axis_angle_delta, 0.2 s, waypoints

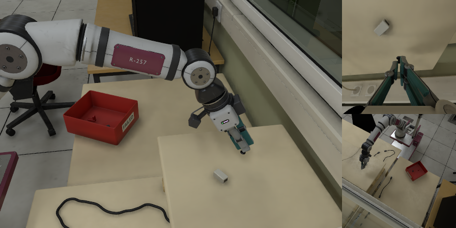R 1085 -49 310, 50 -8 -86, 15 99 0, 5. Camera 828 -595 839, 11 79 -60, 99 -14 -1

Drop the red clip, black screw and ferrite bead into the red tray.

position: -3.3 4.3 0.2; rotation: 0.13 0.99 0.00 3.1; gripper: 0.0
